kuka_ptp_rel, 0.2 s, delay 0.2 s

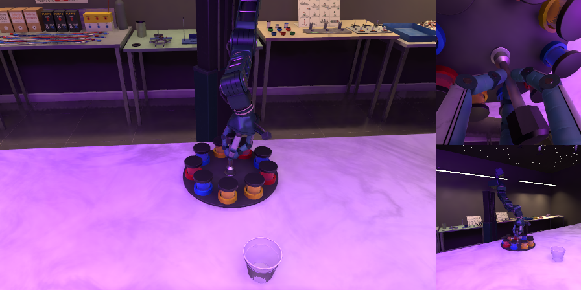R joints 53 54 34 20 -98 64, 417 -441 85, -13 -27 -96, -41 -86 30, 8, tips 0 -11 152, 11 6 152, -12 7 152. Torso joints 814. Base. Camera 1013 -1057 671, -62 57 -54, 68 73 0

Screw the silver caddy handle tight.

PTP_REL {A1 0.11, A2 -0.14, A3 0.36, A4 -2.03, A5 9.36, A6 23.64}
GRIP(0.0)
